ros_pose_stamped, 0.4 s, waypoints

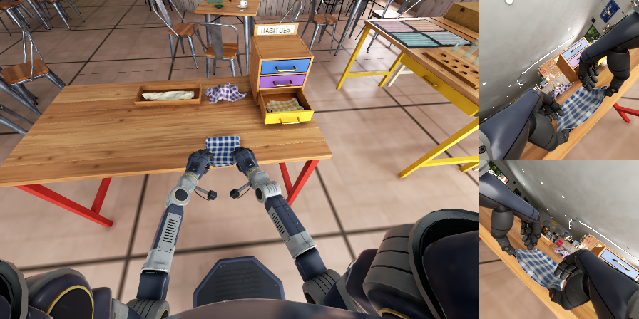R 551 -37 29, 59 21 -78, 73 27 63, 26, tips 15 26 125, 21 68 125, 3 68 126, -13 68 122, -27 70 109. L 553 81 30, 59 -22 -78, -73 26 -63, 26, tips 15 -26 124, 21 -67 125, 4 -67 125, -13 -68 122, -28 -70 109. Base. Head -6 54. Camera 105 -7 662, 58 -6 -81, -10 -100 0
right_pose: {position: {x: 0.5508, y: -0.0371, z: 0.0293}, orientation: {x: 0.542, y: 0.772, z: 0.272, w: 0.193}}
right_gripper: {position: 0.0263}
right_thumb: {thumb_x: 0.0149, thumb_y: 0.0263, thumb_z: 0.1245}
right_index: {index_x: 0.0211, index_y: 0.0675, index_z: 0.1254}
right_middle: {middle_x: 0.0035, middle_y: 0.0677, middle_z: 0.1256}
right_ring: {ring_x: -0.0127, ring_y: 0.0679, ring_z: 0.1217}
right_little: {little_x: -0.0273, little_y: 0.0698, little_z: 0.1092}
left_pose: {position: {x: 0.5528, y: 0.0812, z: 0.0304}, orientation: {x: -0.541, y: 0.772, z: -0.275, w: 0.192}}
left_gripper: {position: 0.0263}
left_thumb: {thumb_x: 0.0151, thumb_y: -0.0261, thumb_z: 0.1243}
left_index: {index_x: 0.0211, index_y: -0.0674, index_z: 0.1253}
left_middle: {middle_x: 0.0036, middle_y: -0.0674, middle_z: 0.1252}
left_ring: {ring_x: -0.0127, ring_y: -0.0681, ring_z: 0.1217}
left_little: {little_x: -0.0277, little_y: -0.0701, little_z: 0.1095}
base: {forward: 0.0000, left: 0.0000, turn_left: 0.000}
head: {pan: -0.098, tilt: 0.949}

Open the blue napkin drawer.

right_pose: {position: {x: 0.5307, y: -0.0370, z: 0.0354}, orientation: {x: 0.542, y: 0.772, z: 0.272, w: 0.192}}
right_gripper: {position: 0.0304}
right_thumb: {thumb_x: 0.0148, thumb_y: 0.0240, thumb_z: 0.1245}
right_index: {index_x: 0.0211, index_y: 0.0697, index_z: 0.1254}
right_middle: {middle_x: 0.0045, middle_y: 0.0697, middle_z: 0.1256}
right_ring: {ring_x: -0.0127, ring_y: 0.0701, ring_z: 0.1217}
right_little: {little_x: -0.0272, little_y: 0.0721, little_z: 0.1093}
left_pose: {position: {x: 0.5333, y: 0.0814, z: 0.0363}, orientation: {x: -0.541, y: 0.772, z: -0.275, w: 0.191}}
left_gripper: {position: 0.0304}
left_thumb: {thumb_x: 0.0151, thumb_y: -0.0241, thumb_z: 0.1243}
left_index: {index_x: 0.0211, index_y: -0.0696, index_z: 0.1253}
left_middle: {middle_x: 0.0036, middle_y: -0.0696, middle_z: 0.1252}
left_ring: {ring_x: -0.0127, ring_y: -0.0703, ring_z: 0.1217}
left_little: {little_x: -0.0277, little_y: -0.0723, little_z: 0.1095}
